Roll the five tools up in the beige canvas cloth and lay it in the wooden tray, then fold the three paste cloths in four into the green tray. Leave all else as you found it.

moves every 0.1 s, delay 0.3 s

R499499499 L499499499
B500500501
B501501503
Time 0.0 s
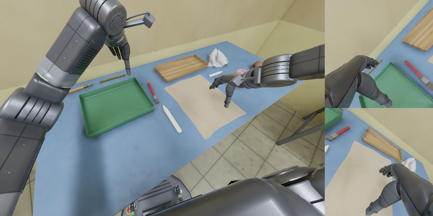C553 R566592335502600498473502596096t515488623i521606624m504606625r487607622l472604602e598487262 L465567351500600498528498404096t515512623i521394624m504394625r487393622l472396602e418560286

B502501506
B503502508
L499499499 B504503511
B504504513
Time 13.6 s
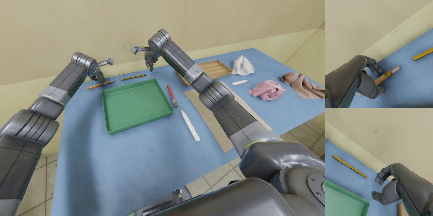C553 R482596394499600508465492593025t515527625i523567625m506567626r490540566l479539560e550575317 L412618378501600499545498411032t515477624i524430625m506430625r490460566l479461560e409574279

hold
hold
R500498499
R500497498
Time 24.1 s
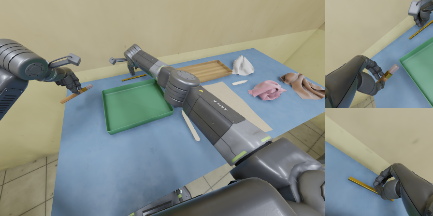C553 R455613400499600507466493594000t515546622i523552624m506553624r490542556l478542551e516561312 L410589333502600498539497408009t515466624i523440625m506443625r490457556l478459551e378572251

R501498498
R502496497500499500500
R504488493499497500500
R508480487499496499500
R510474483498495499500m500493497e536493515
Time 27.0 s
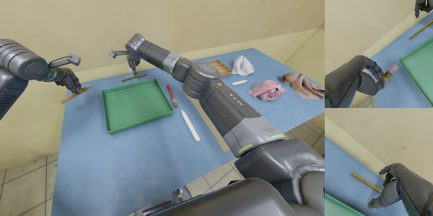C553 R458603393500600504458496591063t515495625i517603624m506542577r490540563l479540557e532559318 L410589333502600498539497408009t515466624i523440625m506443625r490457556l478459551e378572251

Rt500508501i500495502r500500502l501499503
Rt500515501i500489501
Rt500512501i500489501
Rt500509498i500489498
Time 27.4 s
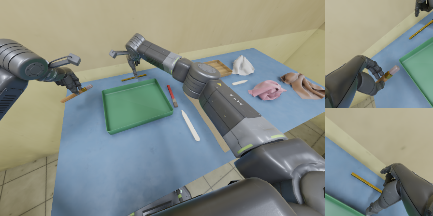C553 R458603393500600504458496591069t515489623i515605624m506543574r490540565l478540559e532559318 L410589333502600498539497408009t514466624i524441625m506442624r490457556l478459551e378572251

Rt500509493i500488489
Rt501513484i501486483 Lt503485495
Rt501510484i501489485
Rt501508489i502490492
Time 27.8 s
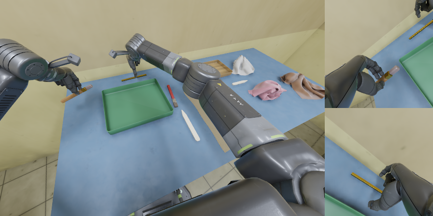C553 R458603393500600504458496591045t515506623i515588622m506543574r490540566l479539560e532559318 L410589333502600498539497408009t514466624i524441625m506442624r490457556l478459551e378572251

Rt501510495i501490498
Rt501510499i501489500
Rt501510499i500495500
Rt500504500i500499500
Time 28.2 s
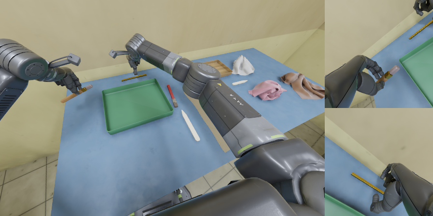C553 R458603393500600504458496591024t516518607i517573608m506543574r490540566l479539560e532559318 L410589333502600498539497408009t514466624i524441625m506442624r490457556l478459551e378572251

Rt500500499i501496498m501501499r500500499l500500499
Rt499494500i500497500m500501500r500500501 Lt504484495
Rt500499500
Rt500502500i500499500m500500501r500500501
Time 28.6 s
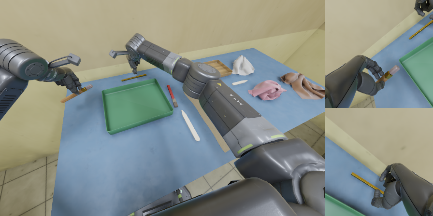C553 R458603393500600504458496591013t517527606i517567608m506543574r490540566l479539560e532559318 L410589333502600498539497408009t514466624i524441625m506442624r490457556l478459551e378572251

Rt501511497i502492496m500500498r500500498l500500499
Rt500501500i500500499m500500501r500500499l500500501
Rt500502500i500499500m500500501l500500501
Rt500498501i499504502r500500501
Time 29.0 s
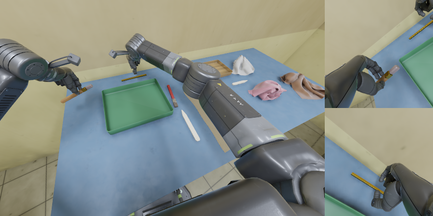C553 R458603393500600504458496591011t517528606i518563607m506544574r490540566l479539559e532559318 L410589333502600498539497408009t515466624i524441625m506442624r490457556l478459551e378572251

hold
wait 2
Re496505499
Re494511497
Re493514496
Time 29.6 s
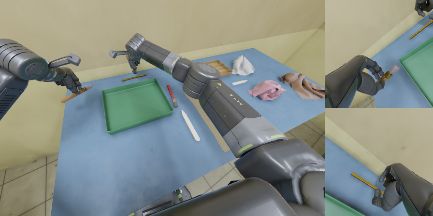C553 R458603393500600504458496591010t517529606i518564607m506544575r490540566l478539560e532559318 L410589333502600498539497408009t515466624i524441625m506442624r490457556l478459551e378572251

Re492514496
Re492514496
Re492513496
R501501501
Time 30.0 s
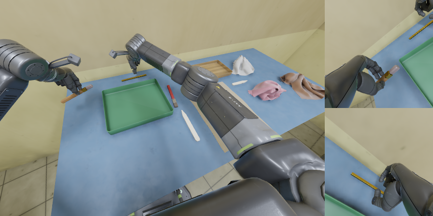C553 R458603394500600504458496591010t517529606i518564607m506544575r490540566l478539560e531562317 L410589333502600498539497408009t515466624i524441625m506442624r490457556l478459551e378572251

R499505502
R498508506
R498511508
R498512509
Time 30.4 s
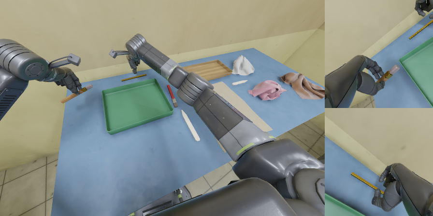C553 R458603394500600504458497591010t517529606i518564607m506544575r490540566l478539560e529567316 L410589333502600498539497408009t515466624i524441625m506442624r490457556l478459551e378572251

R498514509501500500500
R498515508
R500516505
R501516502
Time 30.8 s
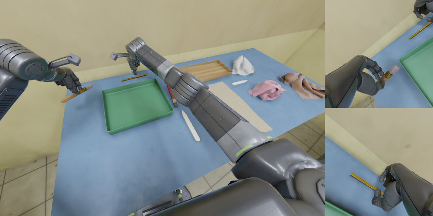C553 R457608397500600504458497591010t517529606i518565607m506544575r490540566l478539560e524565314 L410589333502600498539497408009t515466624i524441625m506442624r490457556l478459551e378572251

R501517500
R501517498 Lt504484494m499505498
R501515497
R502512496
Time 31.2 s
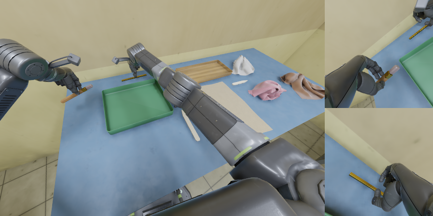C553 R456614400500600504458496591010t517529606i518565607m506544575r490540566l478539560e516563311 L410589333502600498539497408009t515466624i524441625m506442624r490457556l478459551e378572251

R502508497
hold
R502500498
hold
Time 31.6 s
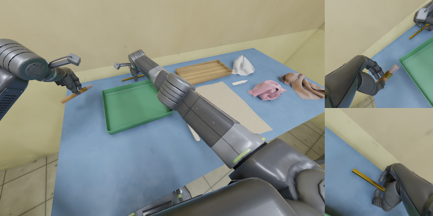C553 R455621399500600504458496591010t517529606i518565607m506544575r490540566l478539560e512563309 L410589333502600498539497408009t516466624i524441625m506442624r490457556l478459551e378572251

hold
hold
hold
Li497512495m500504499
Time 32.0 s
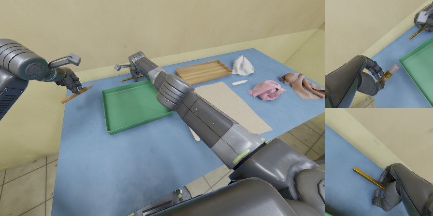C553 R456622399500600504458496591010t517529606i518565607m506544575r490540566l478539560e511563309 L410589333502600498539497408009t516466624i524441625m506442624r490457556l478459551e378572251

hold
hold
hold
Rt500502500i500498500
Rt500504501i500496501
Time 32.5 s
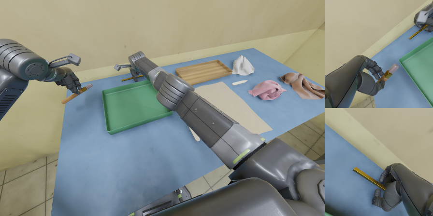C553 R456622399500600504458496591010t517529606i518565607m506544575r490540566l478539560e511563309 L410589333502600498539497408009t516466624i523441625m506443625r490457556l478459551e378572251

Ri500496500
Rt500504500i500495500
Ri501495500
Rt500502500i500500499
Rt500502500i500502500
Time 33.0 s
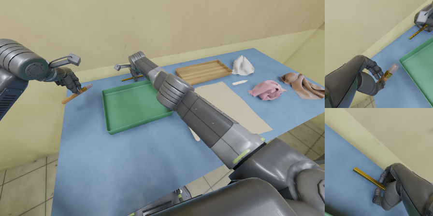C553 R456622399500600504458496591005t517533607i518561608m506543574r490540566l478539560e511563309 L410589333502600498539497408009t516466624i523440625m506443625r490457556l478459551e378572251

Rt500502500 Lt502484494
Rt500503500
Rt500503500
Rt500503500
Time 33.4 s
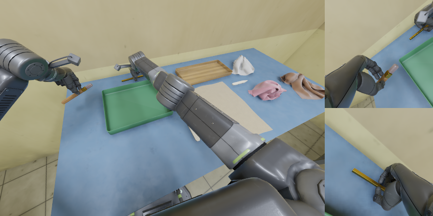C553 R456622399500600504458496591002t517535607i518560608m506544575r490540566l478539560e511563309 L410589333502600498539497408009t516466624i523440625m506443625r490457556l478459551e378572251

Rt500499499i500498499m500500499
Rt501501498i501496498m500500497r500500498l500500498
Rt501502497i501494497r500500497l501500497
Rm500500497
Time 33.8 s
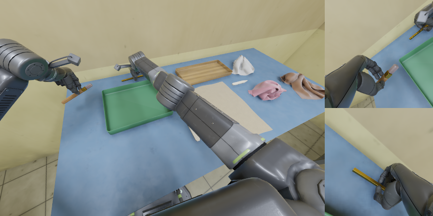C553 R456622399500600504458496591000t517538607i518561608m506544574r490540566l478539560e511563309 L410589333502600498539497408009t515466623i523441625m506443625r490457556l478459551e378572251

Rt500503499m500500497r500500497l501501497
Ri500497499m500500497r500500497
Rm500500497l501500498
Rm500500497r500500497l500500498
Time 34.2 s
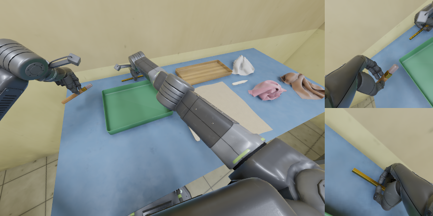C553 R456622399500600504458496591000t518537605i519558607m506544571r490540563l479539557e511563309 L410589333502600498539497408009t515466623i523441625m506443625r490457556l478459551e378572251

Rt501504498i501496498m500500497l500500498
Rm500500497r500500497l500500498
Rm500500497r500501498l500501498
R502495498t500504498e508505504 Lt502485495
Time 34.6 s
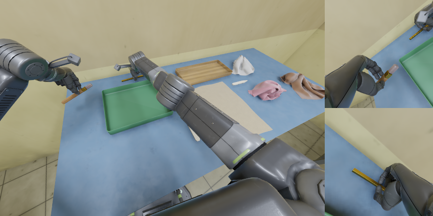C553 R456622399500600504458496591000t518538605i518558607m506544567r491540559l479540554e511563309 L410589333502600498539497408009t515466623i523441625m506443625r490457556l478459551e378572251

R503492498m500501498r499501499e514507506
R503490498r499501499l500501499
R503488498
R502489497
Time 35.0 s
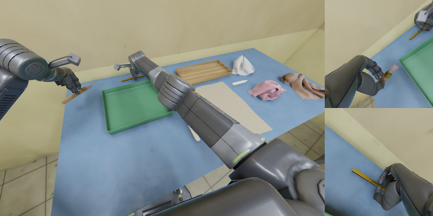C553 R456621399500600504458496591000t518538605i519558607m506544564r490541558l479541552e514565310 L410589333502600498539497408009t515466623i523441625m506443625r490457556l478459551e378572251

R503489498r500501499
R503490498
R503489498e506495504
Re504495503
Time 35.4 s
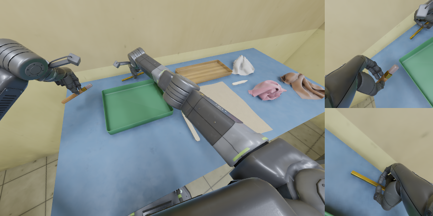C553 R456617399500600504458496591000t518538606i519558607m506545563r490542557l478542551e517565311 L410589333502600498539497408009t515466623i522441625m506443625r490457556l478459551e378572251

R502495499
hold
L501498499
hold
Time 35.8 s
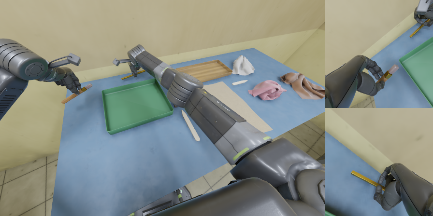C553 R456615399500600504458496591000t518538606i519558607m506545563r490542556l478542551e519564313 L410589333502600498539497408009t515466623i522441625m506443625r490457556l478459551e378572251

R503495497
R505489496
R507481494e521496509
R509473494
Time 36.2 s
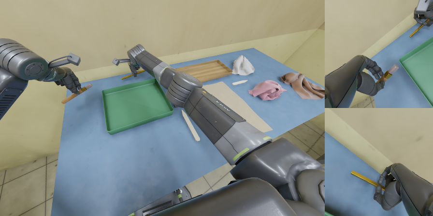C553 R456615399500600504458496591000t518538606i519558607m506545563r490542556l478542551e519563312 L410589333502600498539497408009t515466623i522441625m506443625r490457556l478459551e378572251

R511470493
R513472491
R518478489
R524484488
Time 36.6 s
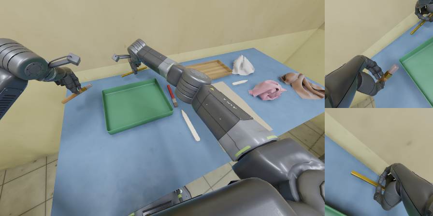C553 R459606397500600505458496591000t518538606i519558607m506545563r490542556l478542551e528562316 L410589333502600498539497408009t515466623i522441625m506443625r490457556l478459551e378572251

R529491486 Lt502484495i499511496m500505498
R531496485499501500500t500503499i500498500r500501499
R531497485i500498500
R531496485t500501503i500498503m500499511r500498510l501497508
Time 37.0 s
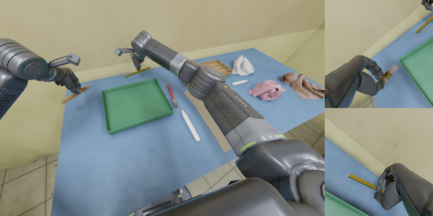C553 R467599393500600505458495591000t518541604i519555605m506545563r490542556l478542551e542563319 L410589333502600498539497408009t515466623i523441625m506443625r490457556l478459551e378572251

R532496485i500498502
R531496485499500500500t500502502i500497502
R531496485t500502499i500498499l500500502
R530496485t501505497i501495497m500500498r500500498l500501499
